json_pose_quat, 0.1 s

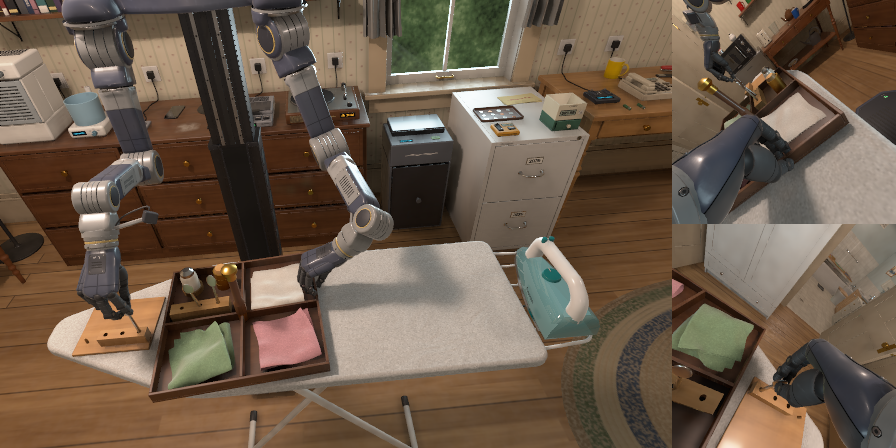R 548 -165 995, 0 0 -100, 100 -1 0, 0, tips 14 40 124, 23 52 126, 6 55 125, -10 40 59, -21 40 54. L 446 233 906, 0 -14 -99, 1 99 -14, 1, tips 15 -39 125, 20 -55 126, 4 -55 126, -14 -54 122, -28 -51 108. Base. Camera 1123 263 1649, -77 3 -64, 8 100 -5
{"right": {"position": [0.548, -0.165, 0.995], "rotation": [0.001, -0.710, -0.705, 0.001], "gripper": 0.000, "thumb": [0.014, 0.040, 0.124], "index": [0.023, 0.052, 0.126], "middle": [0.006, 0.055, 0.125], "ring": [-0.010, 0.040, 0.059], "little": [-0.021, 0.040, 0.054]}, "left": {"position": [0.446, 0.233, 0.906], "rotation": [0.001, 0.004, 0.998, -0.068], "gripper": 0.001, "thumb": [0.015, -0.039, 0.125], "index": [0.020, -0.055, 0.126], "middle": [0.004, -0.055, 0.126], "ring": [-0.014, -0.054, 0.122], "little": [-0.028, -0.051, 0.108]}, "base": [0.000, 0.000, 0.000]}

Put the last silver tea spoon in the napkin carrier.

{"right": {"position": [0.548, -0.166, 0.996], "thumb": [0.017, 0.058, 0.117], "index": [0.021, 0.042, 0.122], "middle": [0.006, 0.047, 0.121], "ring": [-0.010, 0.041, 0.057], "little": [-0.021, 0.041, 0.052]}, "left": {"rotation": [0.001, 0.004, 0.998, -0.069], "gripper": 0.000, "thumb": [0.016, -0.058, 0.117], "index": [0.020, -0.039, 0.119], "middle": [0.004, -0.052, 0.123], "ring": [-0.013, -0.052, 0.121], "little": [-0.027, -0.051, 0.108]}}
